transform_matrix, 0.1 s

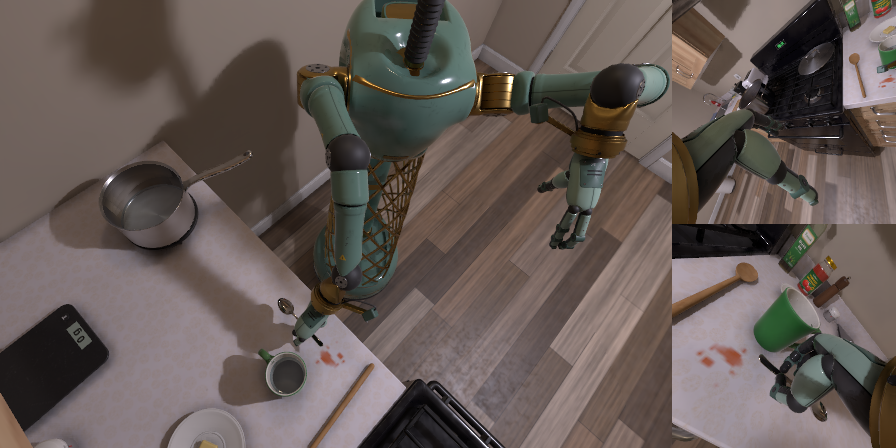R 516 -190 44, 0 0 -100, 64 -77 0, 0, tips 14 31 90, 16 46 91, 5 37 55. L 383 194 354, 0 0 -100, -100 0 0, 81, tips 13 10 103, 18 -89 104, 3 -89 105. Camera 662 -174 875, -44 4 -90, 0 100 5
right matrix: 0.772 0.636 0.003 0.516 0.636 -0.772 -0.002 -0.190 0.001 0.004 -1.000 0.044; gripper: 0.000; thumb: 0.014 0.031 0.090; index: 0.016 0.046 0.091; middle: 0.005 0.037 0.055
left matrix: 0.001 -1.000 -0.002 0.383 -1.000 -0.001 0.000 0.194 0.000 0.002 -1.000 0.354; gripper: 0.081; thumb: 0.013 0.010 0.103; index: 0.018 -0.089 0.104; middle: 0.003 -0.089 0.105

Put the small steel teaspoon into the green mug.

right matrix: 0.772 0.635 0.001 0.516 0.635 -0.772 -0.003 -0.190 -0.001 0.003 -1.000 0.049; thumb: 0.015 0.034 0.089; index: 0.016 0.043 0.090
